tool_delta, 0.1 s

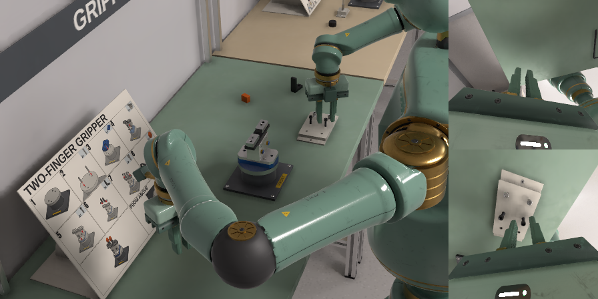R 228 1030 1580, 0 100 0, 99 0 12, 26. L -130 873 925, 0 100 -1, 80 0 60, 12. Base. Camera 1923, -3 58 81, 100 6 0

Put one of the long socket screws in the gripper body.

R500500499500500500474 B500500500
